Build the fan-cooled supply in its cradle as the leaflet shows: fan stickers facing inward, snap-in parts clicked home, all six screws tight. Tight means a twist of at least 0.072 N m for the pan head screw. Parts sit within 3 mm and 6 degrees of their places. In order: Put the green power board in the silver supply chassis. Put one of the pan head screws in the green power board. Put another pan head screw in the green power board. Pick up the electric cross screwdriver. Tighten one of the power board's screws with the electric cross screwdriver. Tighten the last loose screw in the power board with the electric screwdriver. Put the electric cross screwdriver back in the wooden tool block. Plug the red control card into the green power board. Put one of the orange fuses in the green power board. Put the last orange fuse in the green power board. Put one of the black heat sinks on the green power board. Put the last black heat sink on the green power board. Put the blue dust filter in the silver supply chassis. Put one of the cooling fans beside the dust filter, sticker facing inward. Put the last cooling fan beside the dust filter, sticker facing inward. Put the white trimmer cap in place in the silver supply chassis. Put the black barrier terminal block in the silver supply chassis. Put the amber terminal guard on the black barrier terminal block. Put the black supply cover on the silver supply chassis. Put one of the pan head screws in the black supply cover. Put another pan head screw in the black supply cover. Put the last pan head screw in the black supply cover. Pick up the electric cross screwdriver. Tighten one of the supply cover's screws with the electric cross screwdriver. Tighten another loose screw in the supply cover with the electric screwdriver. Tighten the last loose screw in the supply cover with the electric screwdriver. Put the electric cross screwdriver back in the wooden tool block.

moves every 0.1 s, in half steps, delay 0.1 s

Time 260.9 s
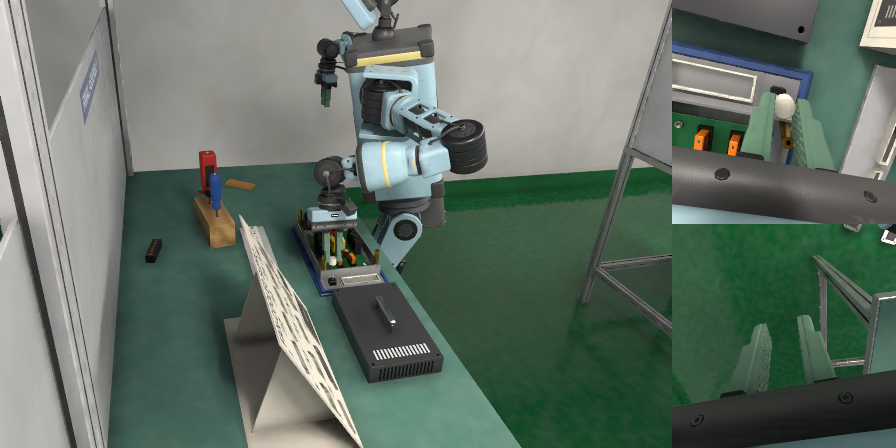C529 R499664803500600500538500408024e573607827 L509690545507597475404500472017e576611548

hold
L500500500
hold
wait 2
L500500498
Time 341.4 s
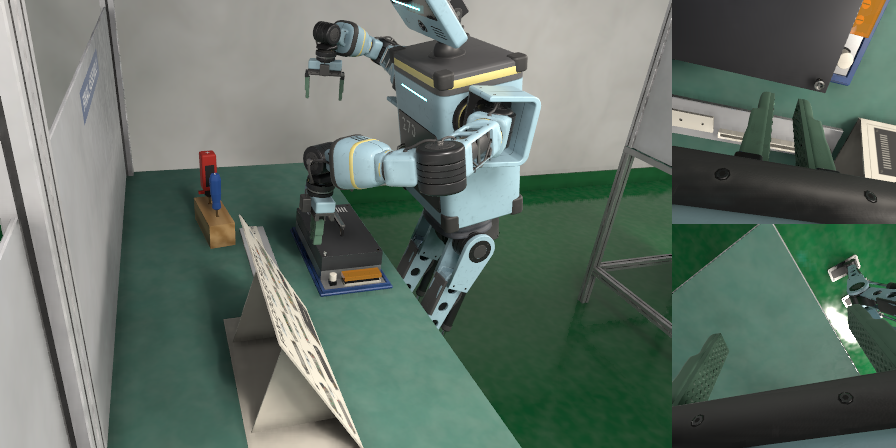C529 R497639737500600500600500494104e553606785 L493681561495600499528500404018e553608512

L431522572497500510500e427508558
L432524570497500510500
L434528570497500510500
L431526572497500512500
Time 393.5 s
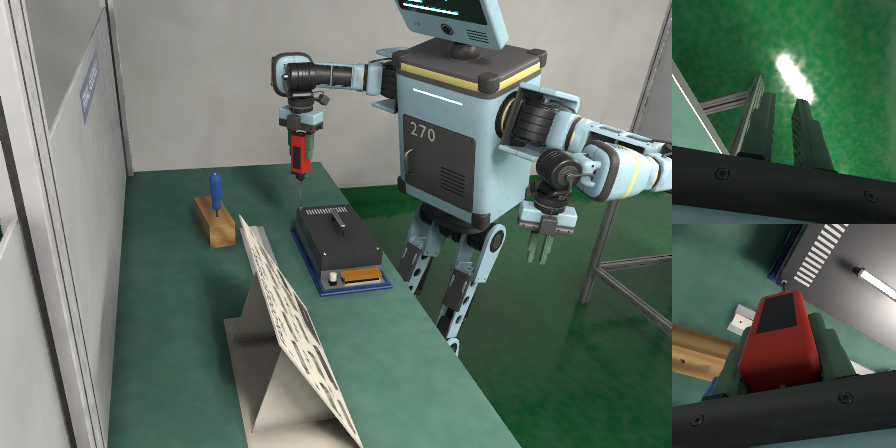C529 R483646614502600501586499449042e468607688 L619664517500600500597500477016e693612536

hold
R500512500
hold
hold
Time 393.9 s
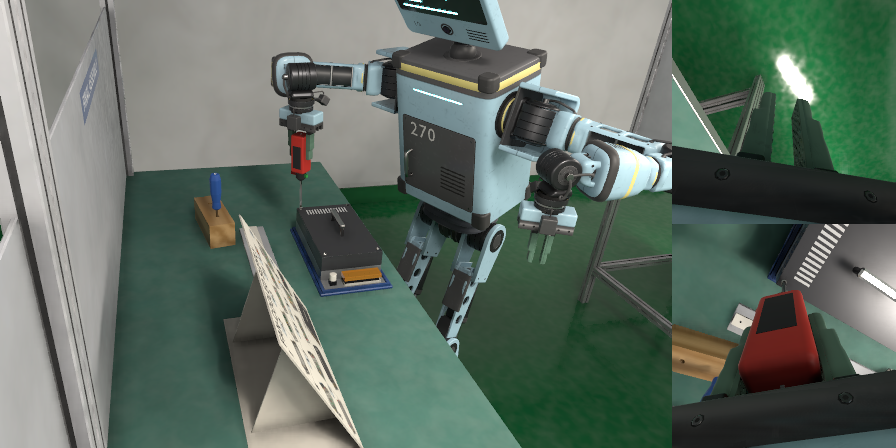C529 R483646614502600501586499449042e468607688 L619664517500600500597500477016e693612536

hold
hold
hold
hold
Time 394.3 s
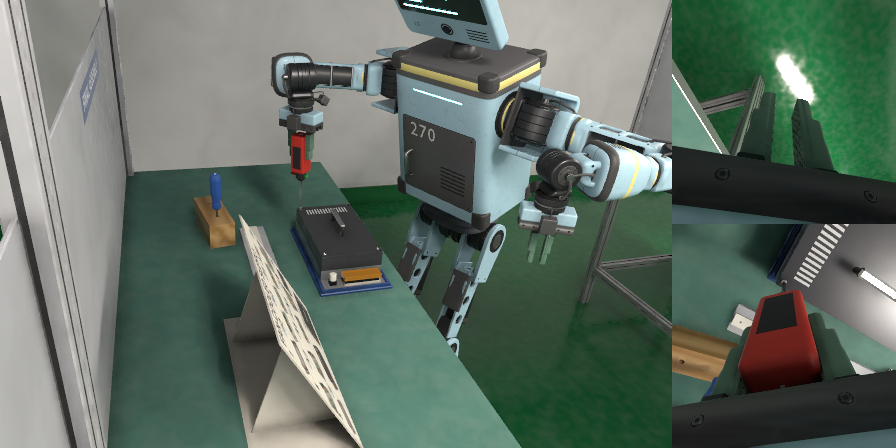C529 R483646614502600501586499449042e468607688 L619664517500600500597500477016e693612536

hold
R502512501
hold
hold
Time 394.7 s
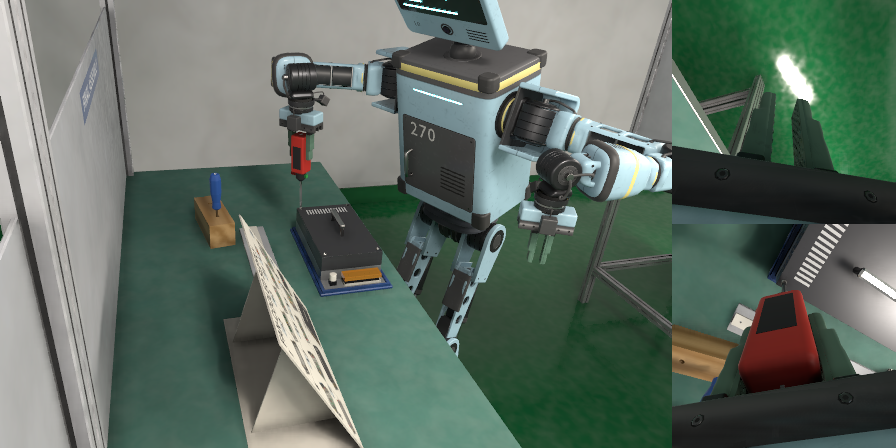C529 R484646614501600500586499449042e468607688 L619664517500600500597500477016e693612536

hold
R500512500
hold
hold
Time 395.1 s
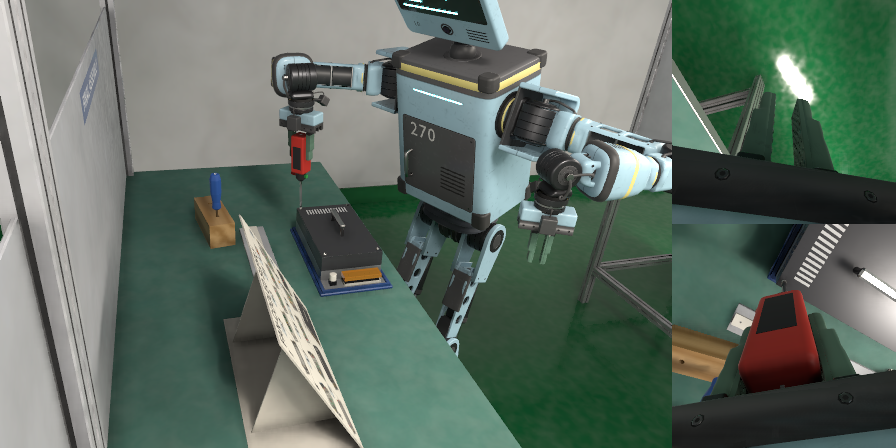C529 R483646614502600501586499449042e468607688 L619664517500600500597500477016e693612536

hold
hold
hold
R500512500
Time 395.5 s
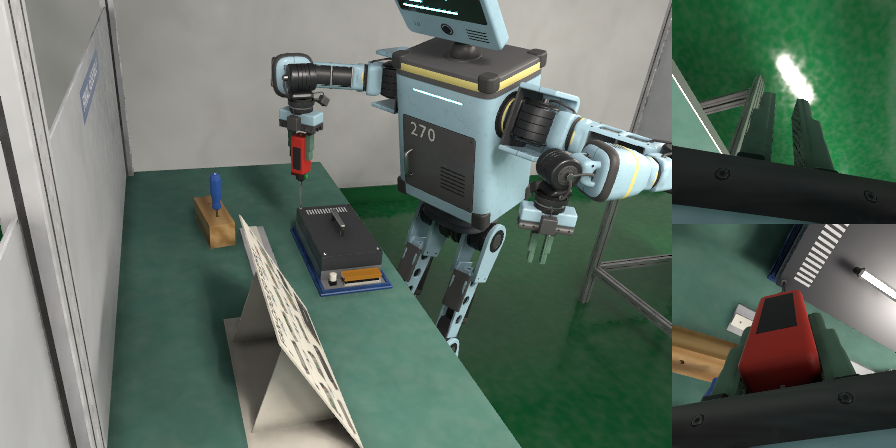C529 R483647614502600501586499449042e468607688 L619664517500600500597500477016e693612536

hold
hold
hold
R502512501
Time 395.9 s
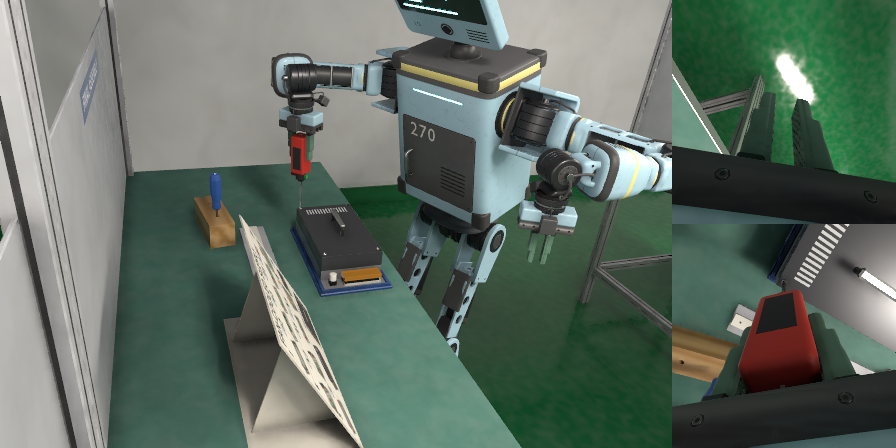C529 R483647614502600501586499449042e468607688 L619664517500600500597500477016e693612536

hold
hold
R500512500
hold
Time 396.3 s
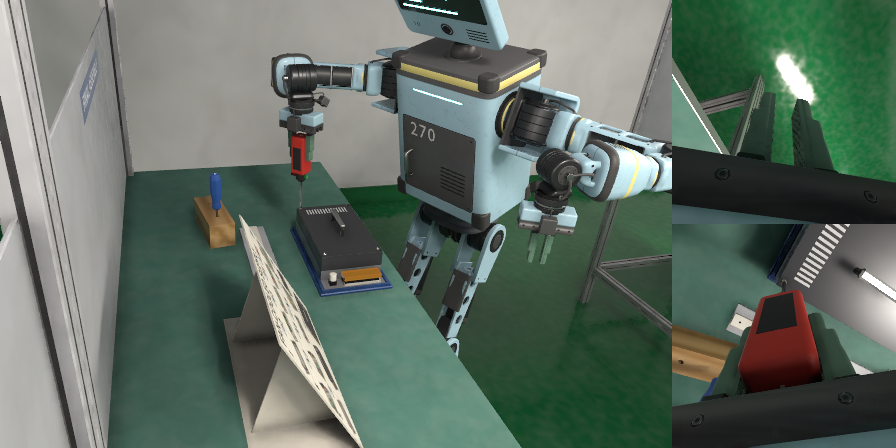C529 R484647614501600500586499450042e468607688 L619664517500600500597500477016e693612536

hold
hold
hold
hold
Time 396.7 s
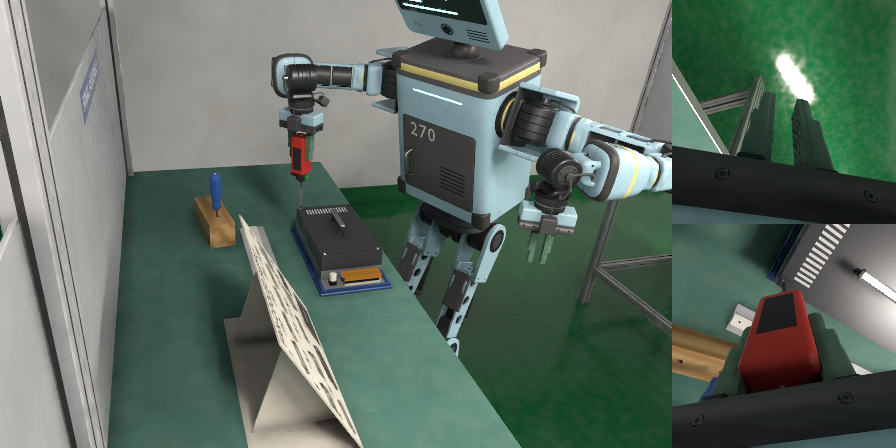C529 R484647614501600500587499451042e468607688 L619664517500600500597500477016e693612536

hold
hold
hold
hold
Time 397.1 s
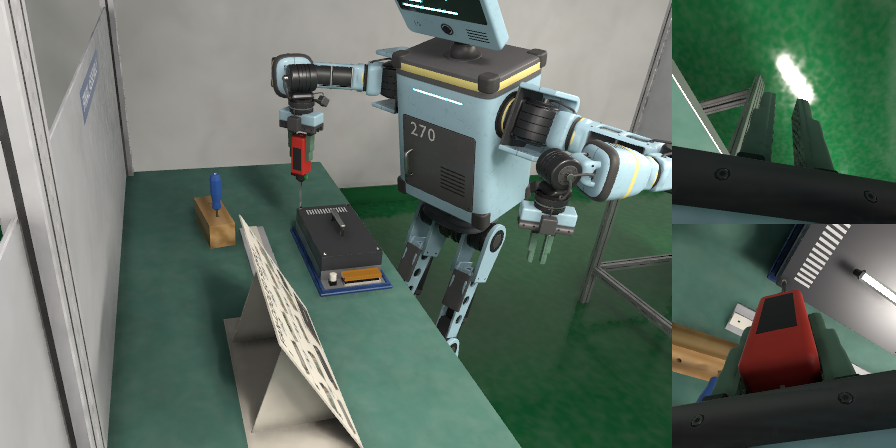C529 R484647614501600500587499451042e468607688 L619664517500600500597500477016e693612536

hold
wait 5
R500508500500498500500
R500504500498494499500
R500496500498494499500
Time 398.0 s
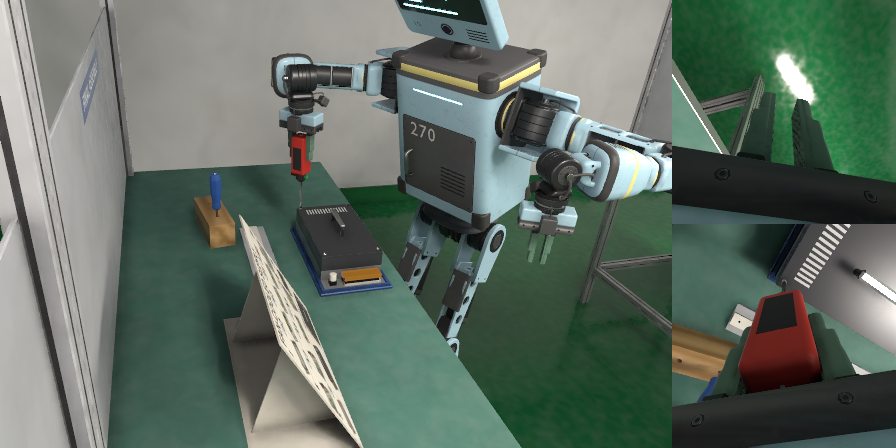C529 R484647614501600501588499452042e468607688 L619664517500600500597500477016e693612536

R496486502500496500500
R477474502500490500500
R454468505500482500500
R424480509500472500500
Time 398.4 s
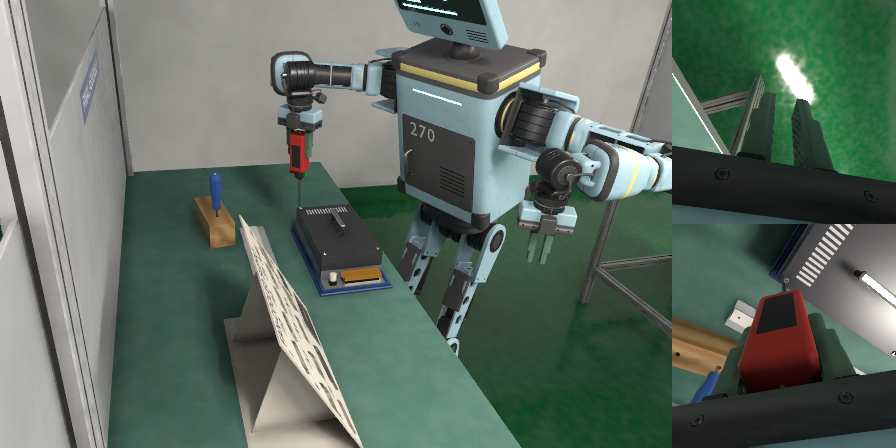C529 R480643614502600501591499458042e468605689 L619663517500600500597500477016e693612536

R404492511499464502500
R396500512499460502500
R396500512499460502500
R398500513499460502500
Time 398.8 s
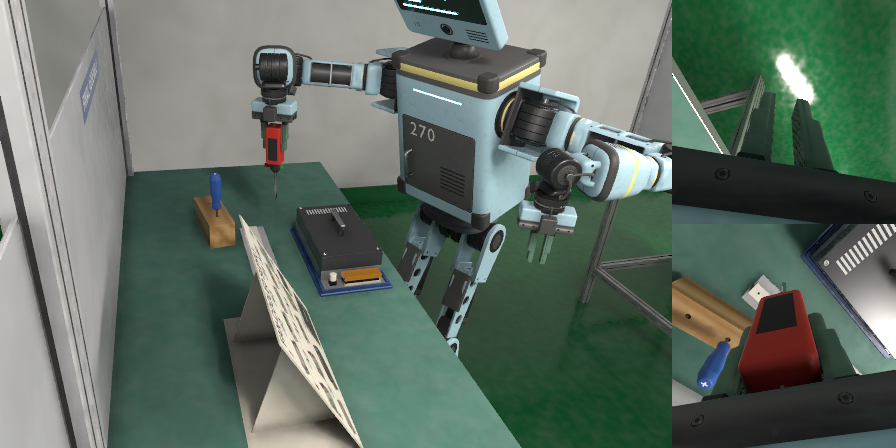C529 R460642617502600501599499483042e468606691 L619663517500600500597500477016e693612536

R397500510499460502500
R394500511499460502500e500488479
R397502510500460503500e500486472
R396502512500460503500e502488463
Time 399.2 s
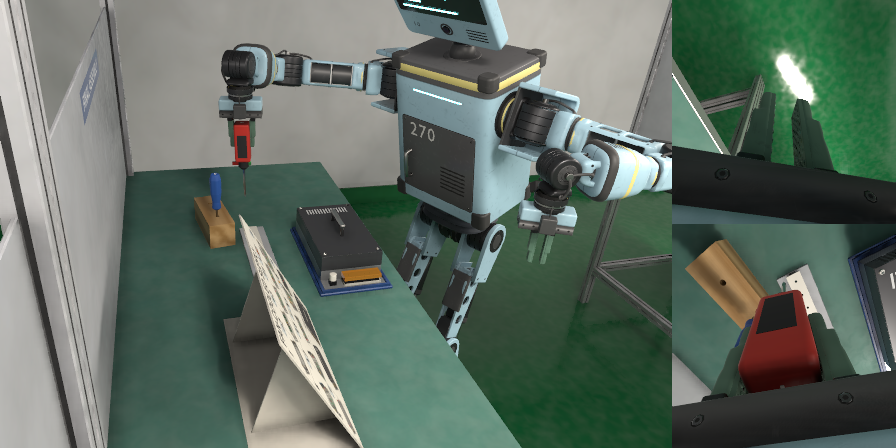C529 R441642619502600501600498509042e468605688 L619664517500600500597500477016e693612536

R403506510499462502500e506490453
R427518506499472502500
R452528504500482503500
R477522502
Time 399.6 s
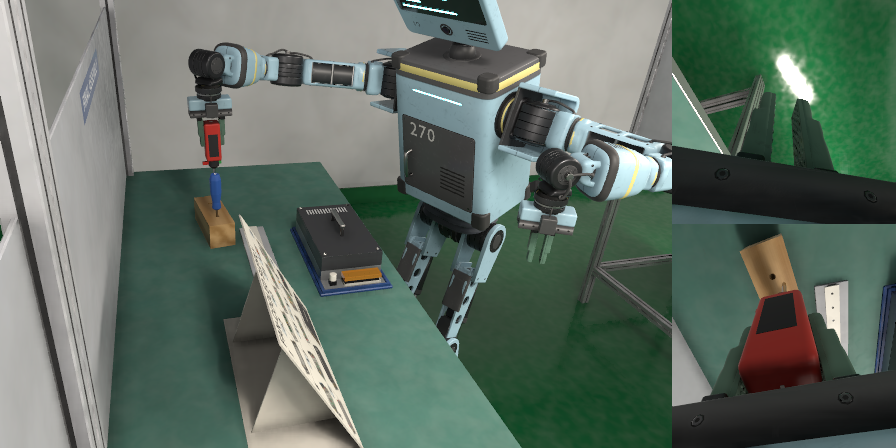C529 R420645621502600501593498536042e469604678 L619663517500600500597500477016e693612536

R494506500500498503500
hold
hold
hold
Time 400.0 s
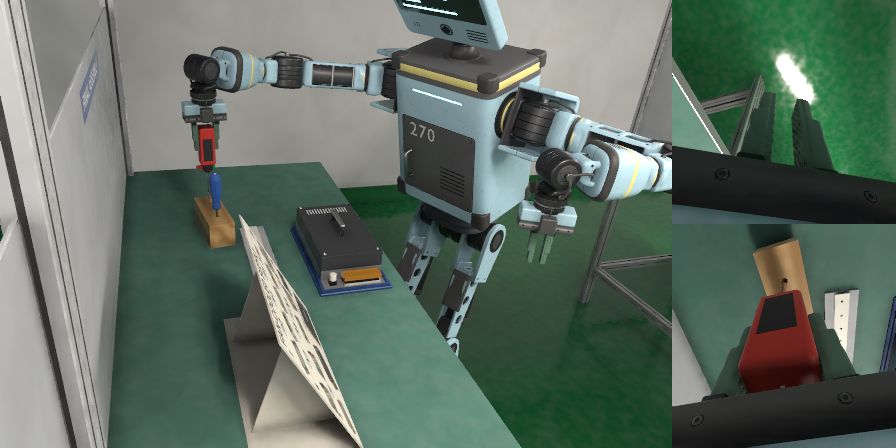C529 R418647622500600501592500538042e469604678 L619664517500600500597500477016e693612536

hold
R501512498500502500500
R501524498501504498500
R501526498
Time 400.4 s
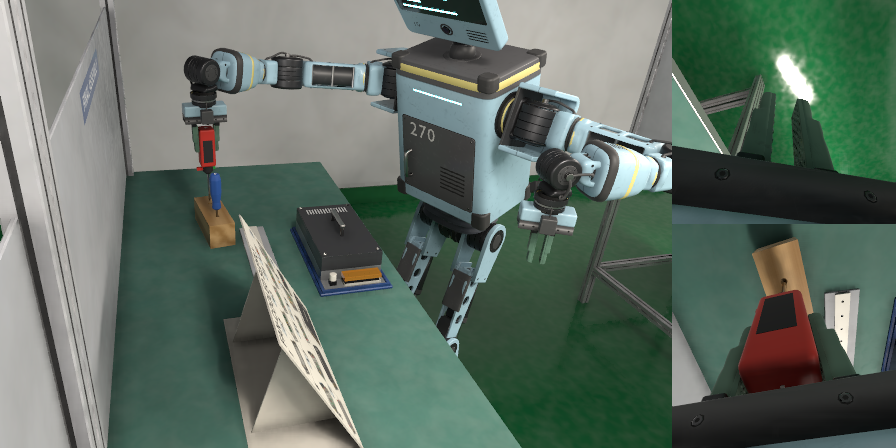C529 R418650622501600501593499537042e469605678 L619664517500600500597500477016e693612536

R501520498
R500512500
hold
hold
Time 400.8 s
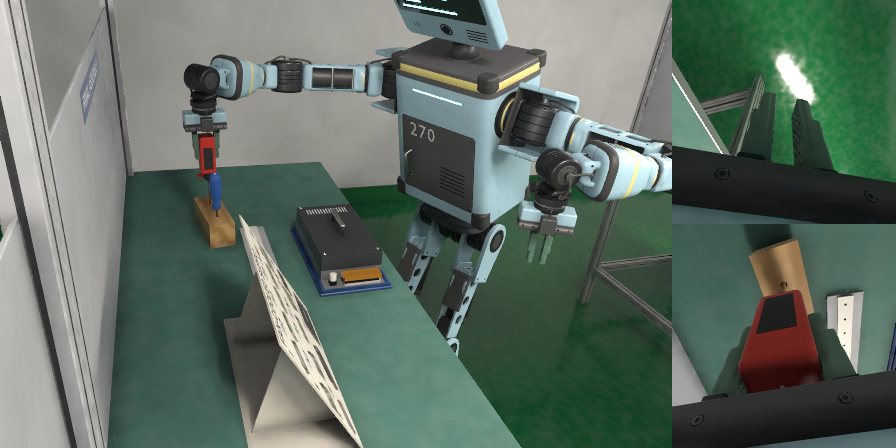C529 R418653621501600501593499537042e469607678 L619664517500600500597500477016e693612536

hold
R503516500
R503534500
R502548501500498500500
R502546501
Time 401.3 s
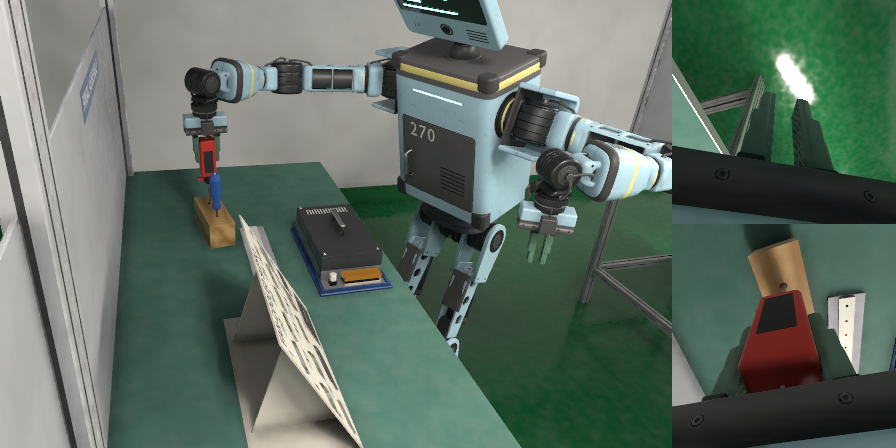C529 R418658621500600501593499537042e469610679 L619664517500600500597500477016e693612536

R503540500500498500500
R503530500
R501516498
hold
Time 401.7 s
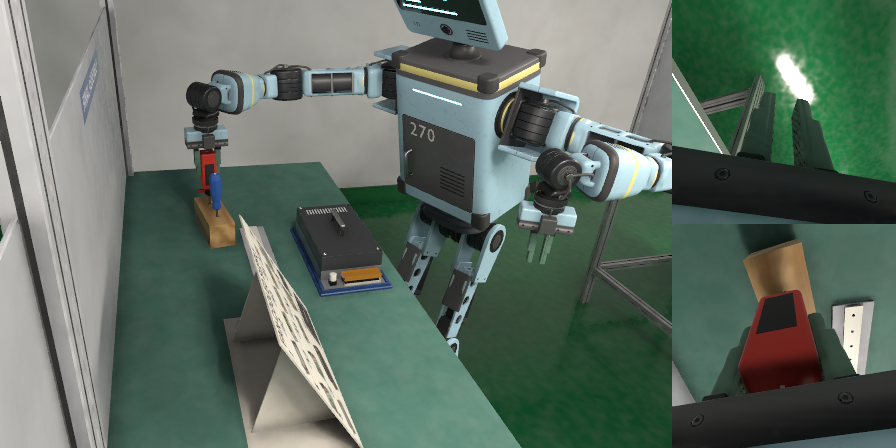C529 R418665621500600501593500538042e469613679 L619664517500600500597500477016e693612536

hold
hold
R502502501498500499514
hold
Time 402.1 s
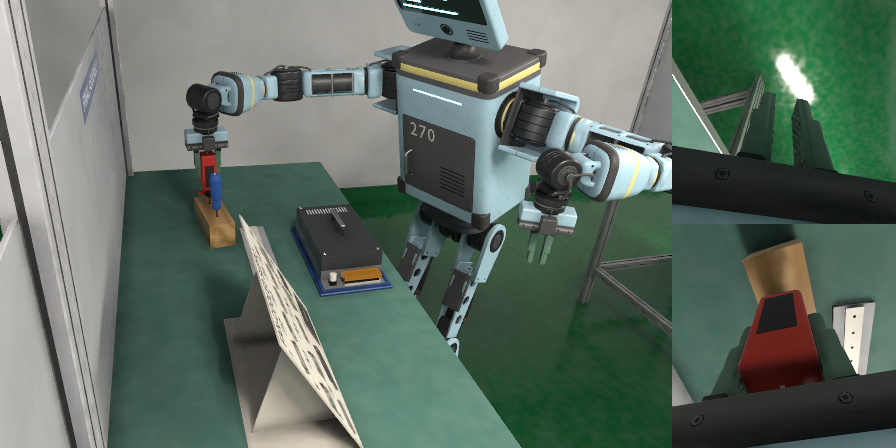C529 R418666621500600501592500538044e469614679 L619664517500600500597500477016e693612536

hold
hold
hold
hold
R500486500
